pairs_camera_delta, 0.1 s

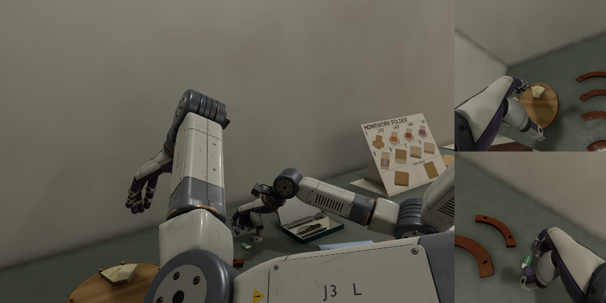R 49 258 986, -19 98 5, -66 -17 73, 28, tips 16 17 107, 16 77 107, 6 44 74, -10 40 66, -22 39 60. L -120 115 667, 4 96 26, 87 9 -48, 96, tips 15 12 123, 21 -106 124, 4 -106 125, -13 -107 122, -28 -104 102. Base. Camera 1296, -4 -96 -26

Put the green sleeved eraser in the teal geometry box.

R: position x=+3 y=+13 z=+2 rotation rx=+0.0 ry=-0.2 rz=-0.1 thumb thumb_x=+0 thumb_y=+0 thumb_z=+0 index index_x=+0 index_y=+0 index_z=+0 middle middle_x=+0 middle_y=+1 middle_z=+0 ring ring_x=+0 ring_y=+0 ring_z=+0 little little_x=+0 little_y=+0 little_z=+0 | L: position x=+0 y=+0 z=+0 | base forward=+0 left=+0 turn_left=+0.0
